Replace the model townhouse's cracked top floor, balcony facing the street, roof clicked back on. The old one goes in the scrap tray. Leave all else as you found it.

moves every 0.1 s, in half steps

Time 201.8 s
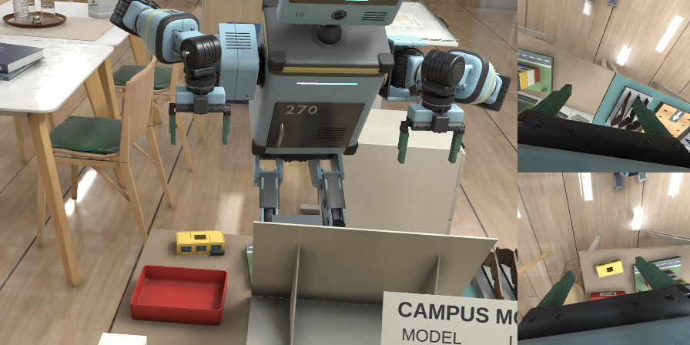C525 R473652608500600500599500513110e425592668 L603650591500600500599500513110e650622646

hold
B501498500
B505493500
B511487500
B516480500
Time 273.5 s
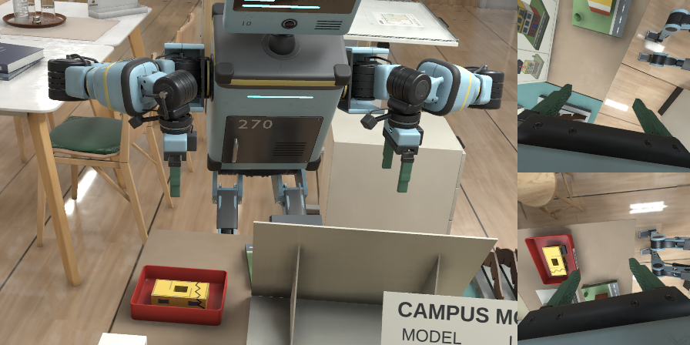C525 R463663571500600500490500599088e398619611 L584657581500600500489500599110e641617630

done
